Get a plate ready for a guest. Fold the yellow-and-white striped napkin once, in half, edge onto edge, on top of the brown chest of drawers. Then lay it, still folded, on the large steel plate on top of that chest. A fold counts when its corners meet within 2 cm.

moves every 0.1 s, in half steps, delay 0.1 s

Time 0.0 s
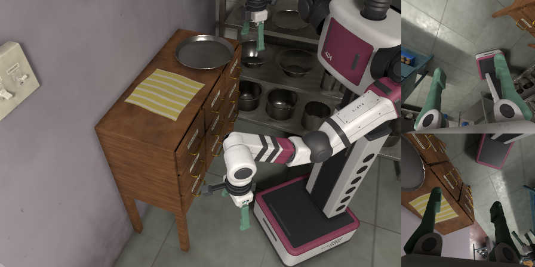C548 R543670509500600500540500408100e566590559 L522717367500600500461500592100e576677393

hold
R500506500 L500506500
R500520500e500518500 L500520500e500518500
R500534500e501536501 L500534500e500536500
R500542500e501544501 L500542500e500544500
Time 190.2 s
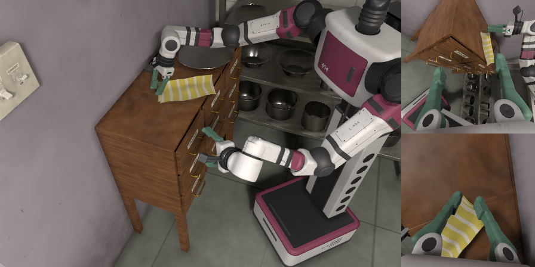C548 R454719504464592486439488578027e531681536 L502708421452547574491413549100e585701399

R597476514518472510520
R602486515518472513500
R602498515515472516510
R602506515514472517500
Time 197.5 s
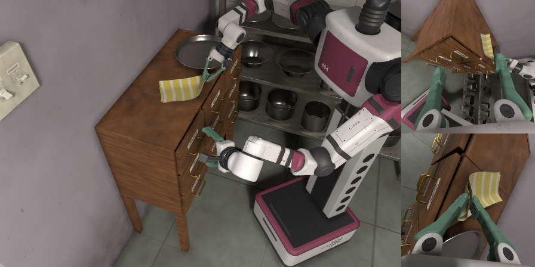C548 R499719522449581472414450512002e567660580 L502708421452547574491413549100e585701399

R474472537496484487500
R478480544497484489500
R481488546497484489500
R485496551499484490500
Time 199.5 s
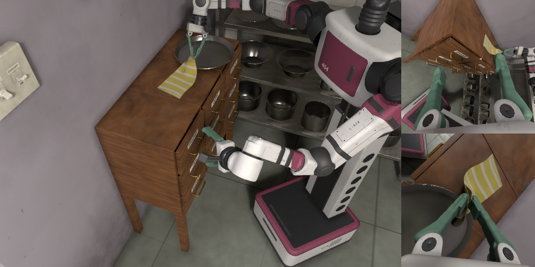C548 R488712551482588456405473484002e557665574 L502708421452547574491414549100e585701399

hold
R504500510501498501500
R510500521506496503500
R517502531508492503500
R519502540510490504500
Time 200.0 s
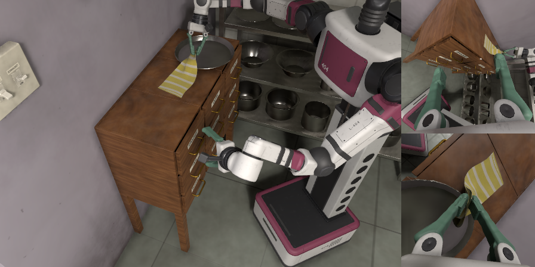C548 R490713555482589459406472480002e559663576 L502708421452547574491413549100e585701399

R521504544510490504500
R522504545513488504500
R521504544513488504500
R519502545511490503500
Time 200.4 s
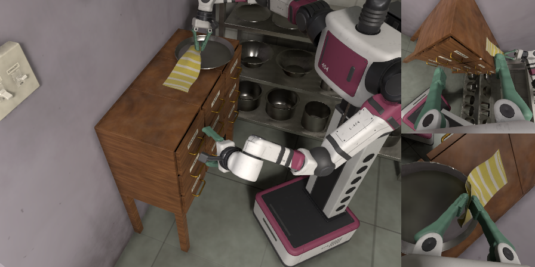C548 R494714565482592465409471470002e563658578 L502708421452547574491413549100e585701399

R519502545511490503500
R517504545513490504500
R515504547514490503500
R515506547513490502500
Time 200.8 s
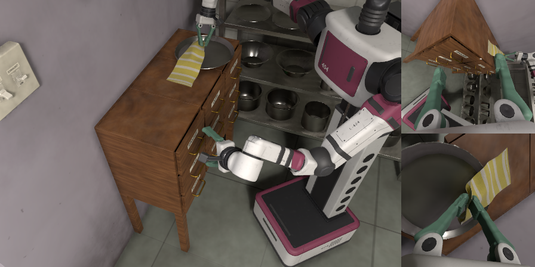C548 R498714575482594472413472460002e566654580 L502708421452547574491413549100e585701399

R512506547513492502500
R509504547514492500500
R511504548514492500500
R509504547513494502500
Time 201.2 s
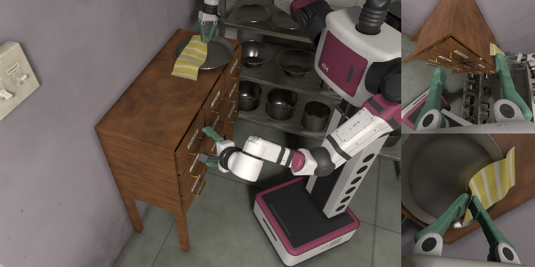C548 R500716586483597480416475452002e566654580 L502708421452547574491413549100e585701399

R508504540511496500500
R507502527508496500500
R503502514
R501500504
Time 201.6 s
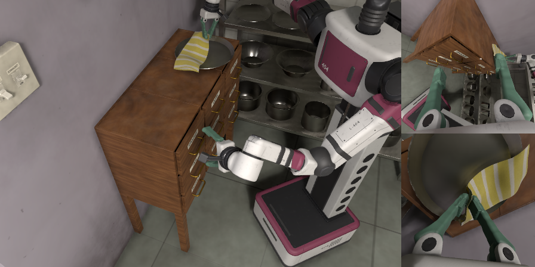C548 R502716592483597485417478448002e566654580 L502708421452547574491413549100e585701399

hold
hold
hold
hold
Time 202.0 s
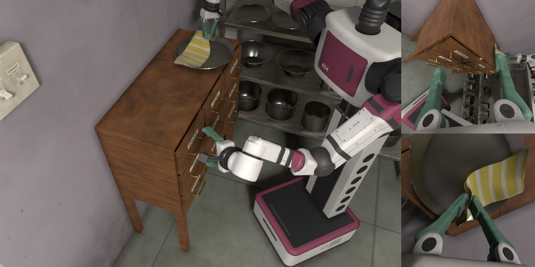C548 R502716592483597485417478448002e567654580 L502708421452547574491414549100e585701399

hold
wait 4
R507506504501498499500
R517514509503498497500
R524520513506498497500
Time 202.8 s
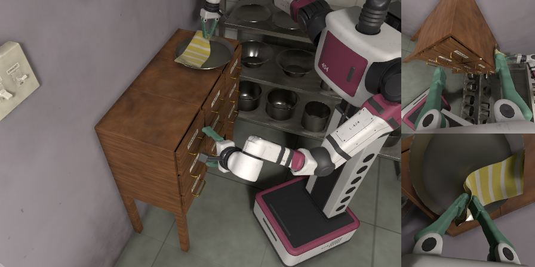C548 R503717593484598486418479447002e567654581 L502708421452547574491413549100e585701399

R528522517506498497500
R531524514506498497500
R532524513507498496500
R530520510507496496500
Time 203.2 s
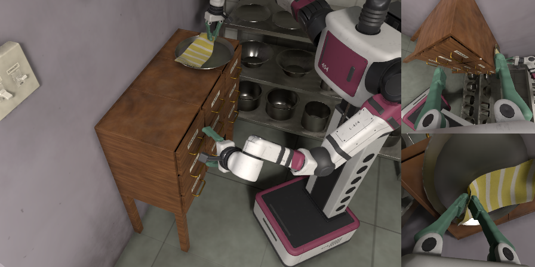C548 R508722596486598489418482446002e570653582 L502708421452547574491413549100e585701399

R525516509506498497500
R525514506506500497500
R527514505506498497500
R527514505506498497500
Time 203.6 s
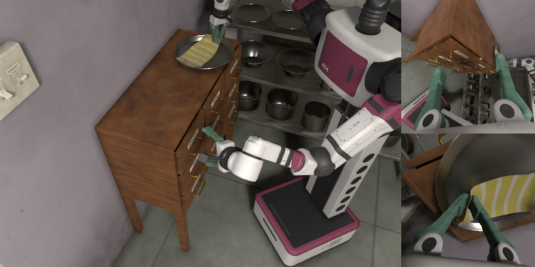C548 R515726598489599495418488444002e574650583 L502708421452547574491413549100e585701399

R524512504506500497500
R523512503504500499500
R520510503504500499500
hold
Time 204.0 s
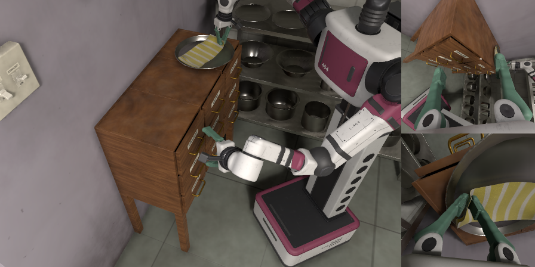C548 R520729599490599498418491443002e576647584 L502708421452547574491413549100e585701399

R503500500
R501500499
hold
R500500500
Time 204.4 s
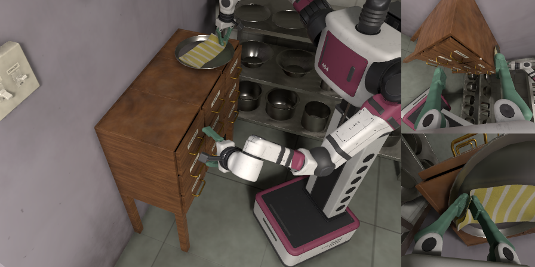C548 R521730599490600499418492443002e576646584 L502708421452547574491414549100e585701399

hold
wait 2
R500500500500500500520
hold
hold
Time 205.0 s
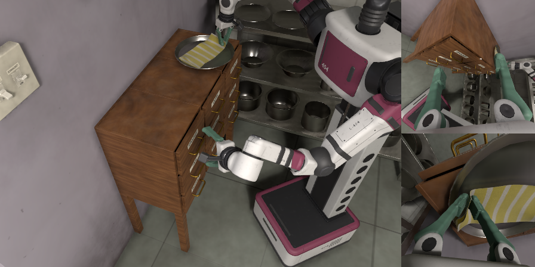C548 R521730599490600499418492443002e576646584 L502708421452547574491414549100e585701399

hold
hold
hold
hold
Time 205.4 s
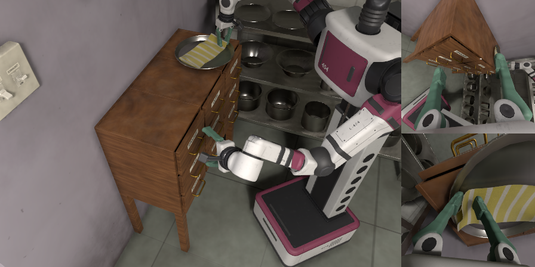C548 R521730599490600499418492443022e576646584 L502708421452547574491414549100e585701399

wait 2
R500498500
R501496501500500500505
R503490500500502494500
R503482500496504487508
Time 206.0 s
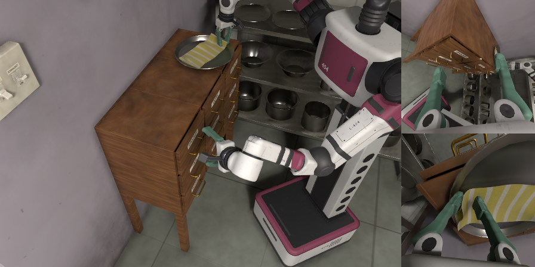C548 R521729599491600499418492443022e576646584 L502708421452547574491414549100e585701399

R504474501495506483500 L500500500
R504472501493508479513
R506470500493510479500
R504470496493510479506
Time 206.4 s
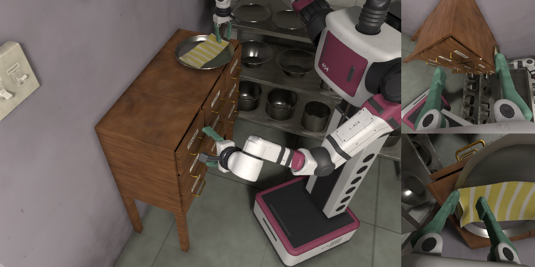C548 R522723600506600494414502448036e572650582 L502708421452547574491414549100e585701399

R504460487496510479500
R504450479499512479505
R505444473500514477500
R503444469500514477500
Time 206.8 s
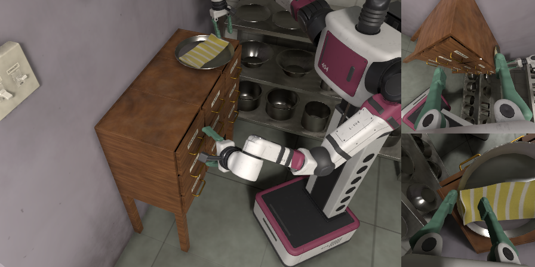C548 R523712596522597491411515456045e566649580 L502708421452547574491414549100e585701399

R502456476499512482500
R503472486499508487500
R501488493499504493500
R501496499
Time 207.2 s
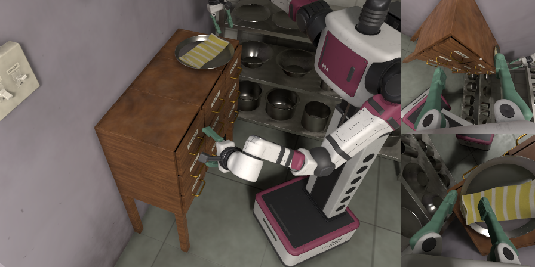C548 R523705592530595489411524462045e562649578 L502708421452547574491414549100e585701399

hold
hold
R506502486501504496500
R510502470503508494500
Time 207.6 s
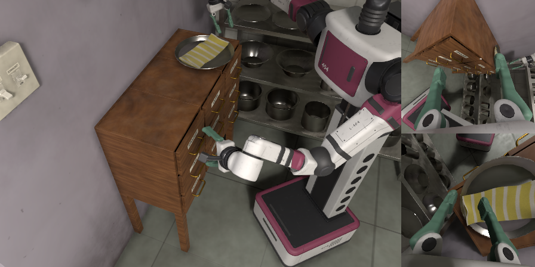C548 R524706591532594488411526463045e562649579 L502708421452547574491414549100e585701399

R520504449504516490500
R530506431506522483503
R536506420507526482500
R536506417507528482500
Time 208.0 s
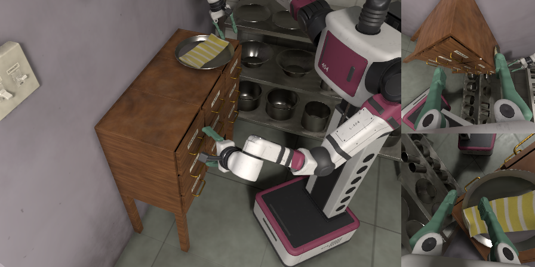C548 R528707579539592488410535476045e565646580 L502708421452547574491414549100e585701399

R538506416504528482500
R535506416504528482500
R535506418506528480500
R532506424504526482500
